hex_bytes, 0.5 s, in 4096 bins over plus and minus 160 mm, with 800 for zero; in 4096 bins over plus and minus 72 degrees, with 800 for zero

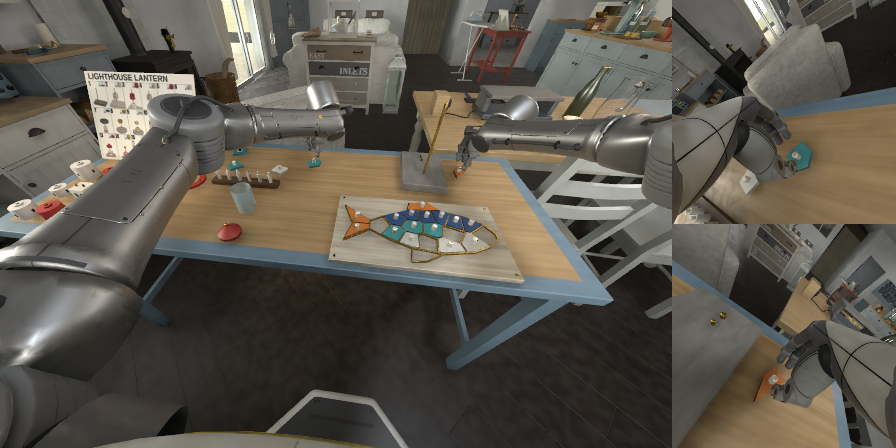R 442 408 700, 1 100 7, 17 -7 98, 34, tips 14 26 134, 26 76 135, 6 76 135, -11 44 71. L -77 390 757, -3 100 6, 46 6 -88, 35, tips 14 -25 134, 26 -76 135, 7 -76 135, -11 -43 71. Base. Head 7 45. Camera 441, 0 72 70, 100 0 0

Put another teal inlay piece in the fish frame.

800800800800800800AAB8008008008008008008008008008008008007D87BD8D78067FB7CAA8D800800800800800800800800800800800800800800800800800
